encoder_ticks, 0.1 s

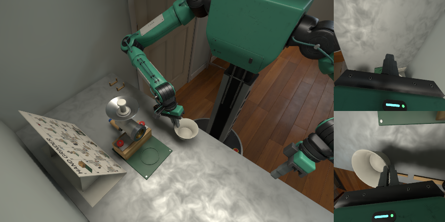R joints 44 41 -75 115 62 -72 59, 421 -84 79, -6 33 -94, 15 -93 -33, 5. L joints 5 63 -3 130 65 -82 -53, 480 354 264, 40 -22 -89, 91 3 40, 0. Torso joints 819. Base. Camera 889 219 864, -50 -39 -77, -63 77 2
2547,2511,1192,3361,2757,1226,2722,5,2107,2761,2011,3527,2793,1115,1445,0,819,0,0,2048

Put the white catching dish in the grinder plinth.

2553,2477,1228,3374,2700,1150,2971,0,2107,2761,2011,3526,2793,1115,1444,0,819,0,0,2048
